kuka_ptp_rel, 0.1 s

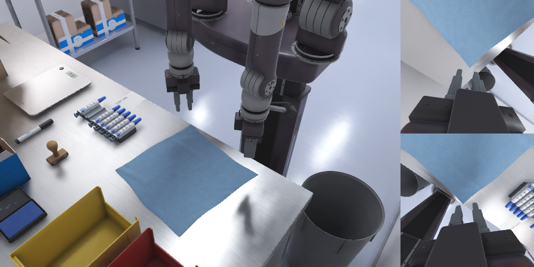R joints -23 24 33 121 -3 2 -23, 300 -88 130, 0 0 -100, 75 -66 0, 26. L joints -4 23 35 119 -5 3 -50, 323 170 127, 0 0 -100, -86 -51 0, 26. Torso joints 896. Camera 886 469 800, -55 -46 -70, -64 77 -1

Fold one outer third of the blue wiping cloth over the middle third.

R: PTP_REL {A1 -0.72, A2 2.05, A3 2.37, A4 -1.33, A5 -0.66, A6 -3.43, A7 -5.04}
L: PTP_REL {A1 -1.22, A2 5.83, A3 -3.75, A4 2.04, A5 9.24, A6 -4.04, A7 -15.82}
